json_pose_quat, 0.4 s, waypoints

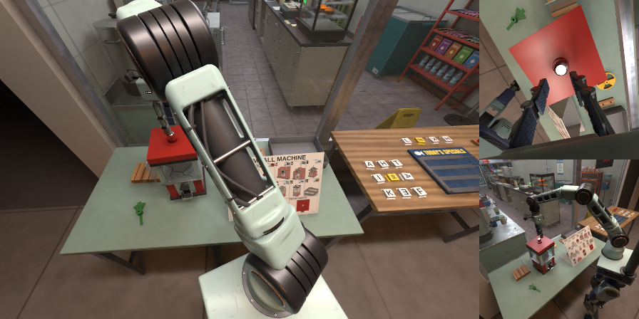R 593 128 399, -1 0 -100, 91 -41 -1, 44. Base. Camera -8 104 823, 60 -26 -75, -40 -92 0
{"arm": {"position": [0.593, 0.128, 0.399], "rotation": [0.002, -0.840, -0.542, 0.007], "gripper": 0.044}, "base": [0.000, 0.000, 0.000]}

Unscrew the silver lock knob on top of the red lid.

{"arm": {"position": [0.607, 0.137, 0.393], "rotation": [0.001, -0.884, -0.467, 0.000]}}
